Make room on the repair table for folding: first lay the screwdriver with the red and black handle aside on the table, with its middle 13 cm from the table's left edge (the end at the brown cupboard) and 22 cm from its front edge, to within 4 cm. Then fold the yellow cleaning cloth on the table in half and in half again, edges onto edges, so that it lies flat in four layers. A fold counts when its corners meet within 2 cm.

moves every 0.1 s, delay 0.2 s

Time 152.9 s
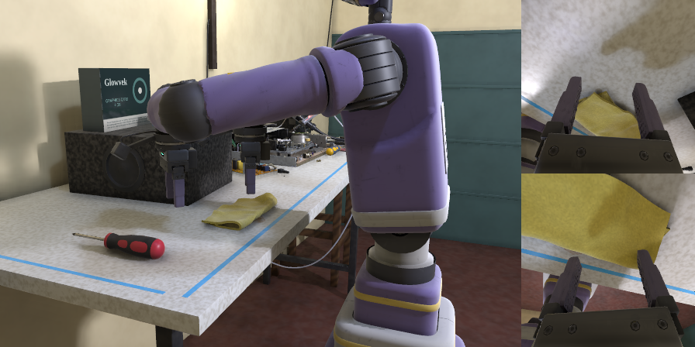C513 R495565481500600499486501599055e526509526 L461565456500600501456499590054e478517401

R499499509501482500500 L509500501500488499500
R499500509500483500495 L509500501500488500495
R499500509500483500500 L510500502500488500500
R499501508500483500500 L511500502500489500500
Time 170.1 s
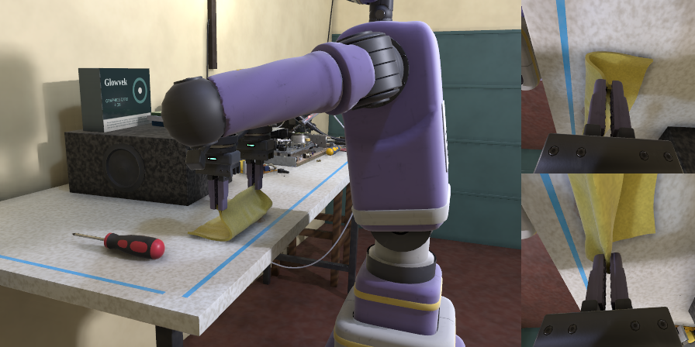C513 R497564478500600499408501539005e525507525 L481564441500600501408500539005e482516385

R497502502 L496502502
R498502502 L497502502
R497501502 L498501501
L499500501
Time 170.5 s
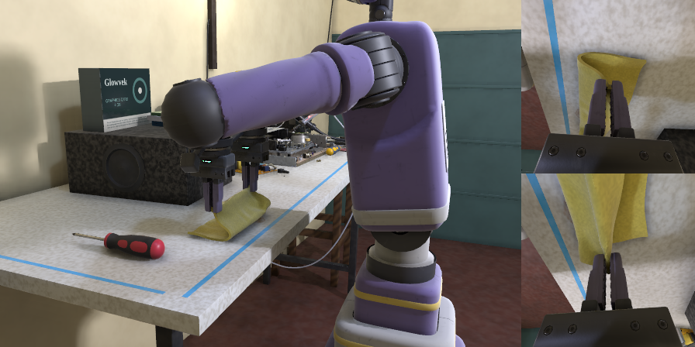C513 R495565479500600499408500539005e525507525 L479565442500600501408500539005e482516386

hold
hold
hold
R500501501 L501501500e498498502
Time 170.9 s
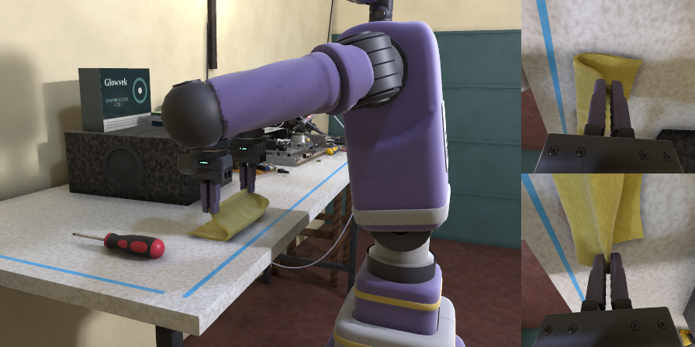C513 R494566479500600499408500539005e525507525 L478565443500600501408499539005e482516387

R498502501e497499498 L500503501
R497503501 L498504501
R496505501 L498505501
R495508502501500501500 L498508501
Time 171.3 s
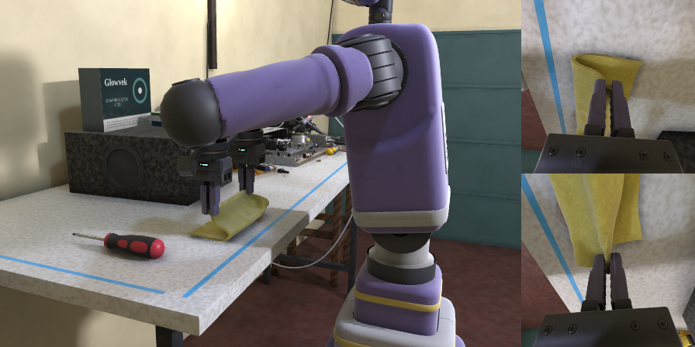C513 R493567479500600499408501539005e524507524 L477567443500600501408500539005e481516387

R495509502 L498509502
R497509502 L498510501
R498510502 L498510500
R499510501 L499509500
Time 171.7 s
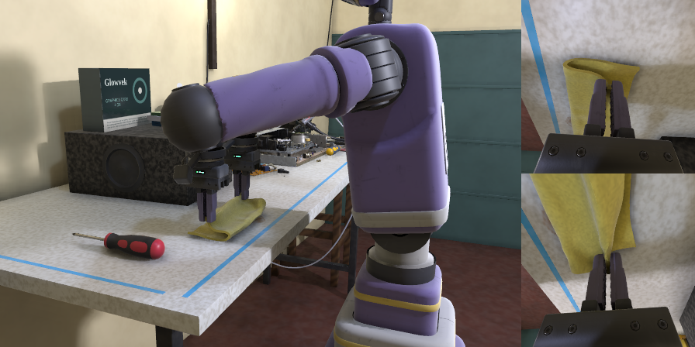C513 R490571480500600500408500539005e523509523 L476571443500600501408500539005e481518388

R499508501 L500508500
R500506500 L500505501
R501504500 L501503501
hold
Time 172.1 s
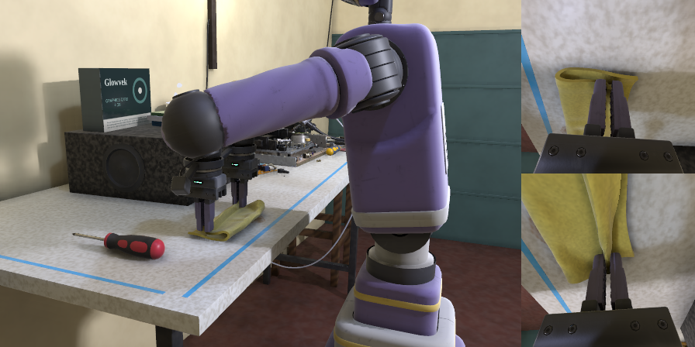C513 R489575480500600500408500539005e523512522 L475575444500600501408500539005e482520388

L501500500
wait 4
R500500500500500500515 L501499500500500500514
R499500501500500500508 L500499501500500500508
R499500501 L499499501
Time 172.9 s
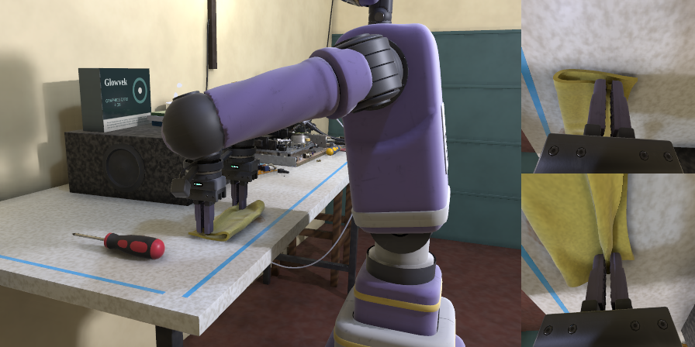C513 R489575480500600500408500539005e523512522 L475575444500600501408500539005e482520388

R499500501500500500510 L499499501500500500507
L499499501
R499499501500500500508 L499499501500500500508
R499499501 L499499501
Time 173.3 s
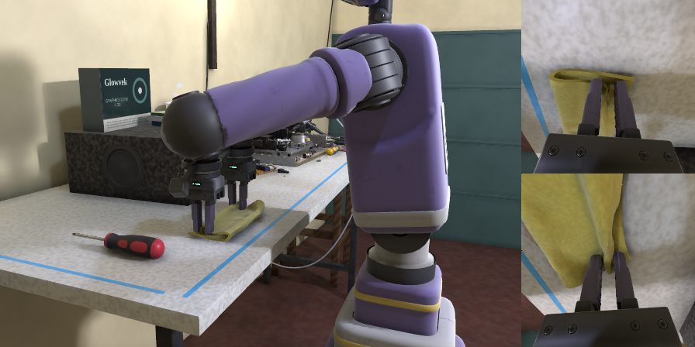C513 R488576481500600500408500539013e523512522 L474575444500600501408500539013e482520389

R499499501500500500504 L499499501500500501504
R499499501 L499499501
R499499501500500501504 L500500501500500500504
R499499501 L500500501
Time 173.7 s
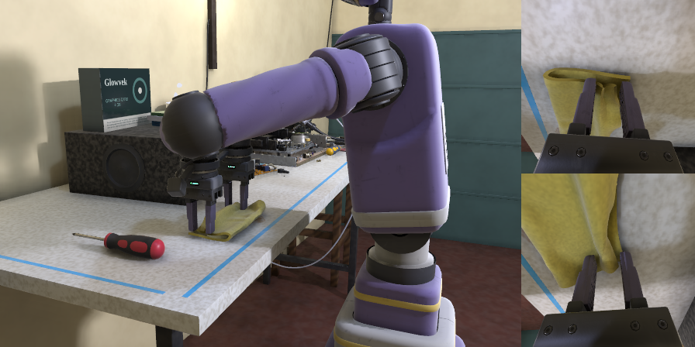C513 R487575481500600500408500539025e522512522 L473575445499600501408499539025e481520389

R499500501500500500504 L499499501500500500504
L499499501
R500500501500500500504 L499499501500500500504
R500499501 L499499501
